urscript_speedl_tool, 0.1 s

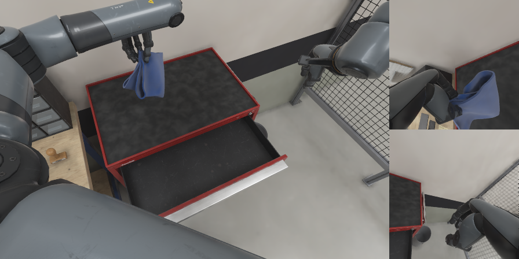R 314 401 424, 4 99 13, 26 -14 96, 24, tips 17 26 124, 25 67 125, 6 67 124, -14 68 121. L -177 436 561, -3 95 -30, 85 -13 -51, 8, tips 15 -24 123, 23 -47 124, 6 -48 125, -13 -48 121. Camera 1672, 0 84 53, 100 0 0

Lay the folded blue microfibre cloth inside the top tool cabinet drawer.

speedl(in_tool([0.000, 0.000, 0.000, 0.00, 0.00, 0.00]), a=5) # right
rq_move(190) # right
set_thumb([0.000, 0.000, 0.000]) # right
set_index([0.000, 0.000, 0.000]) # right
set_middle([0.000, 0.000, 0.000]) # right
set_ring([0.000, 0.000, 0.000]) # right
speedl(in_tool([-0.006, 0.007, 0.010, -0.15, 0.08, -0.51]), a=5) # left
rq_move(255) # left
set_thumb([0.000, 0.000, 0.000]) # left
set_index([0.000, 0.000, 0.000]) # left
set_middle([0.000, 0.000, 0.000]) # left
set_ring([0.000, 0.000, 0.000]) # left
